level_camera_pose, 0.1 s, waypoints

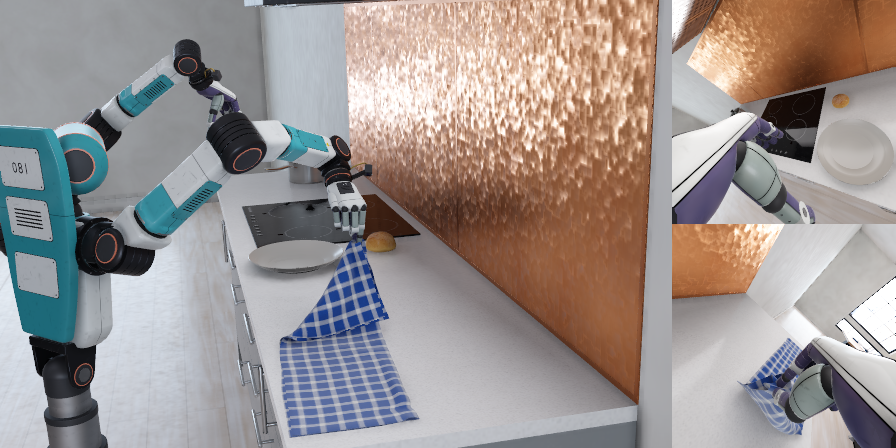R 23 512 1769, 4 99 -14, 28 -15 -95, 0, tips 15 40 120, 17 55 121, 7 32 70, -8 29 64, -17 31 57. L -309 301 2175, 0 100 0, -56 0 -83, 93, tips 15 10 122, 21 -103 119, 4 -105 123, -13 -106 119, -28 -102 98. Camera 1615, -1 26 97, 100 5 0
R506628692504599486528485405000t500500500i500500500m500500500r500500500l500500500 L423575794500600500444500417093t500500500i500500500m500500500r500500500l500500500

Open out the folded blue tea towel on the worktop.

R504634700502600492528492404000t504526486i506470484m501499500r500499499l501500501
